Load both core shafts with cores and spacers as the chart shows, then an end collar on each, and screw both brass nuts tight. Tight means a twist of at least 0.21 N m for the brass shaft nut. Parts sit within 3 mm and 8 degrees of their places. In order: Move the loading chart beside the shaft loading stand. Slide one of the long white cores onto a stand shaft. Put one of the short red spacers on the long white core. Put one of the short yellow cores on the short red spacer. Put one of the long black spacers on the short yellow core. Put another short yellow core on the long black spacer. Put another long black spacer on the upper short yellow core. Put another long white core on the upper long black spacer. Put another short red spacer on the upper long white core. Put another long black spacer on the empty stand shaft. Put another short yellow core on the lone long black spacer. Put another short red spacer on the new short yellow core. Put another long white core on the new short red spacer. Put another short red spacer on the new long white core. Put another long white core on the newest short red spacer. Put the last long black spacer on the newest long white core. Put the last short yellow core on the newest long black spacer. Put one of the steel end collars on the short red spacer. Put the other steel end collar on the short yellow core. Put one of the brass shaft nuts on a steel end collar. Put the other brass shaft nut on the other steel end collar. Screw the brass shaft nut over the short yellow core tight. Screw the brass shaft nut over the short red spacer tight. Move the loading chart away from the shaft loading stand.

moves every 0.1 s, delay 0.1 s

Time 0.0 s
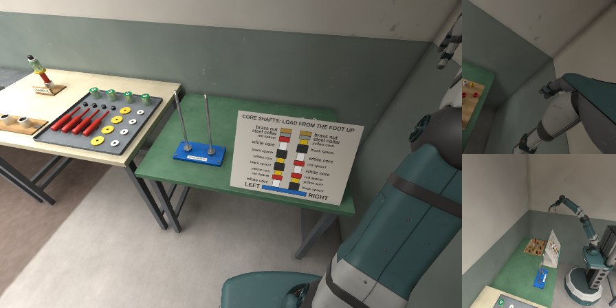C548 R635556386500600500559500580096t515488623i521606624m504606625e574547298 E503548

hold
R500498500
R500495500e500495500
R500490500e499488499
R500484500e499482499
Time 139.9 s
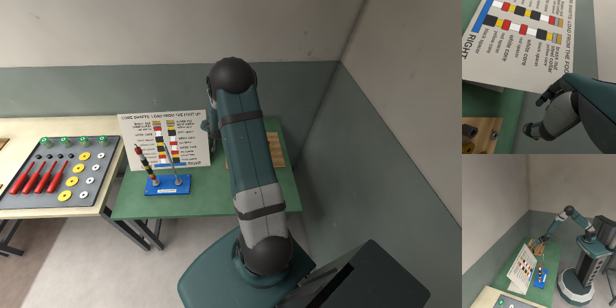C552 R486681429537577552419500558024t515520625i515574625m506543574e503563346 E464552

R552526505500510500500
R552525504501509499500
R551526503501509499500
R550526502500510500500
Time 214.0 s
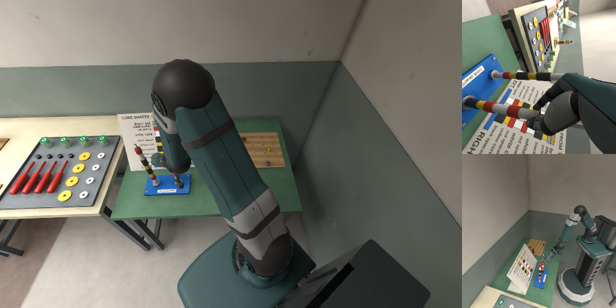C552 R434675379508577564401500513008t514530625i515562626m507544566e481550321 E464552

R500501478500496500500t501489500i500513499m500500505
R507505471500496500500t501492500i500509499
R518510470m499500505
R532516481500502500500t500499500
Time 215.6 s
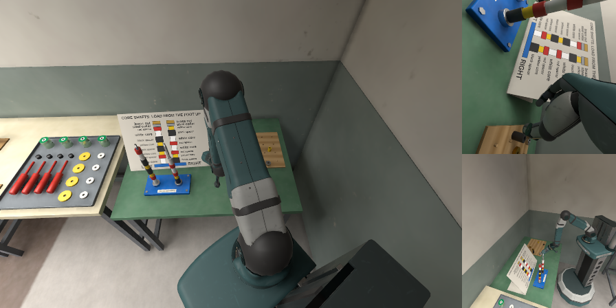C552 R484703406535577554415500553024t515519625i515574625m506543574e496573352 E464552

R524516551500508500500
R523516550500507500500
R521516547500506500500
R519513537501505500500
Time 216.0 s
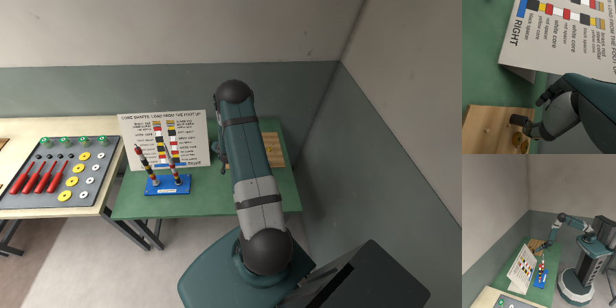C552 R494710427540577550421500562024t515519625i515574625m506543574e502583358 E464552

R515509525501503500500
R508504513
R503501505500501500500
hold
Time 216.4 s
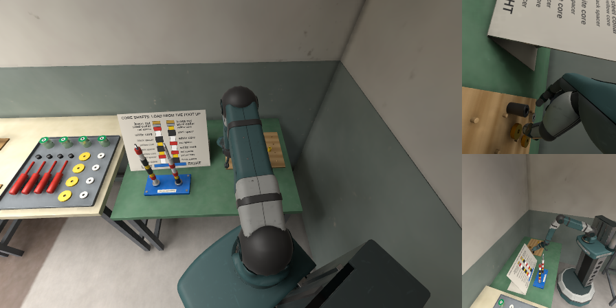C552 R498713433542577549424500565024t515519625i515574625m506543574e505587360 E464552

hold
hold
hold
R499507500
R499515501
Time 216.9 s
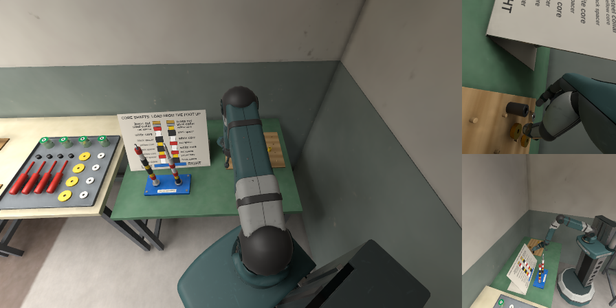C552 R498714434542577549424500565024t515519625i515574625m506543574e505588361 E464552

R499518501
R499515500
R499508500
hold
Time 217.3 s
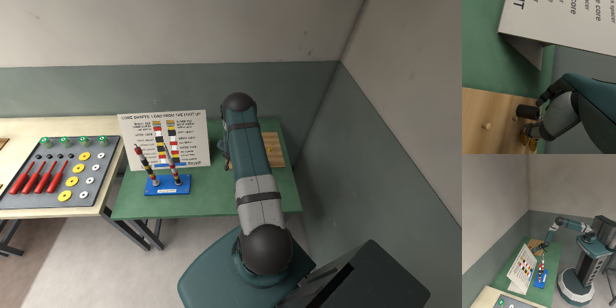C552 R497719434542577549424500565024t515519625i515574625m506543574e505594362 E464552

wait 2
Rt500506500i500496500
hold
Ri500496500
Rt500505500i500496500
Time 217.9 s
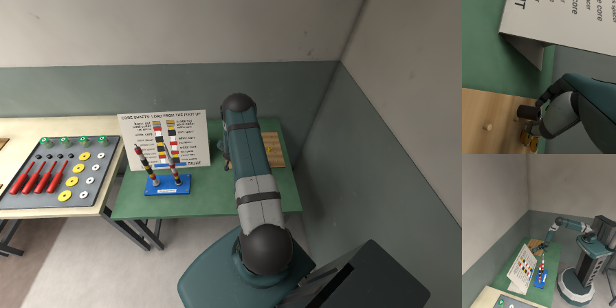C552 R497719434541577549424500565017t515525625i515570625m506543574e504594362 E464552

Rt500505500i500496500
Rt500505500i500496500
Rt500505500i500496500
Rt500504500i500496500
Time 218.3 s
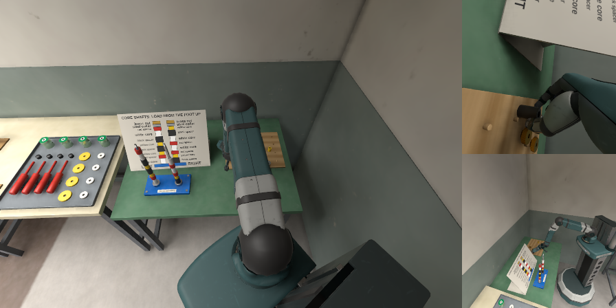C552 R497719434541577549424500565010t515530625i515566625m506543574e504594362 E464552

Rt500501500i499500500
R500501500t500504499i500496499m500500499
Rt501506498i501494498m500500497
Rt500507498i501493498
